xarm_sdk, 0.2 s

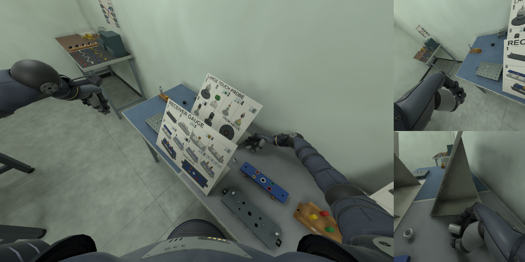R 561 -315 16, -21 61 -77, 95 32 0, 27, tips 15 17 124, 15 76 126, 6 44 74, -10 40 66, -22 39 60. L 518 361 331, 0 -1 -100, -99 -17 0, 0, tips 15 -45 123, 24 -50 125, 6 -51 125, -10 -43 56, -22 -42 51. Base. Head 0 50. Camera 128 0 675, 64 0 -77, 0 -100 0
right.set_servo_cartesian([560.6, -314.8, 15.7, -179.7, -40.0, 108.8])
right.set_gripper_position(241)
right.move_thumb(14.6, 17.5, 124.5)
right.move_index(15.1, 75.9, 125.5)
right.move_middle(6.2, 43.6, 74.3)
right.move_ring(-10.0, 40.5, 66.3)
right.move_little(-21.5, 39.2, 59.6)
left.set_servo_cartesian([518.5, 361.1, 331.0, -179.8, -0.3, -80.1])
left.set_gripper_position(0)
left.move_thumb(14.7, -44.6, 123.2)
left.move_index(23.8, -50.1, 125.0)
left.move_middle(5.8, -50.8, 124.6)
left.move_ring(-9.9, -42.6, 55.9)
left.move_little(-21.7, -41.7, 50.9)
base.move(0.0, 0.0, 0.0)
head.move(0.0, 49.9)

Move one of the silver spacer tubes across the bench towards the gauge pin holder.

right.set_servo_cartesian([560.3, -315.1, 15.5, -179.8, -39.9, 108.8])
right.set_gripper_position(201)
right.move_thumb(14.6, 22.5, 124.5)
right.move_index(15.1, 70.9, 125.5)
right.move_middle(6.5, 43.6, 74.5)
right.move_ring(-10.1, 40.1, 65.9)
right.move_little(-20.9, 39.3, 58.9)
left.set_servo_cartesian([518.2, 361.0, 331.2, -179.8, -0.3, -80.1])
left.move_thumb(16.7, -58.7, 117.5)
left.move_index(21.4, -42.3, 121.6)
left.move_middle(5.4, -44.4, 121.4)
left.move_ring(-10.0, -42.8, 55.6)
left.move_little(-21.4, -41.7, 50.9)
